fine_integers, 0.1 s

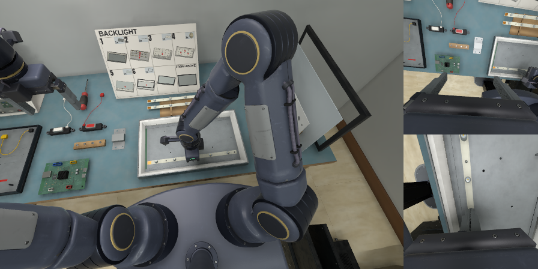R 318 -13 35, 0 0 -100, 100 -1 0, 0. L 388 340 334, 0 0 -100, 0 -100 0, 110. Base. Head -8 62. Camera 36 -8 736, 47 -7 -88, -15 -99 0
31751,-1279,3512,22351,22065,-74,41,38805,33967,33386,31408,-1,-30,11000,0,0,0,-1483,10792

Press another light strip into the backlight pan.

31872,-1305,3827,22347,22069,-69,520,38816,33965,33383,31414,-1,-17,11000,5,0,0,-1475,10784
